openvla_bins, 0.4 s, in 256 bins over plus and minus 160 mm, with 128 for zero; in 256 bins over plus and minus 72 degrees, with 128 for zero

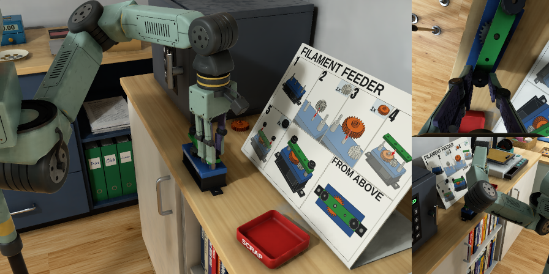R 15 25 849, 1 87 50, 74 -34 58, 24. Base. Camera 1405, 0 -87 -50

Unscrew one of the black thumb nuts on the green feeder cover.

128 128 128 128 128 128 81 128 128 128
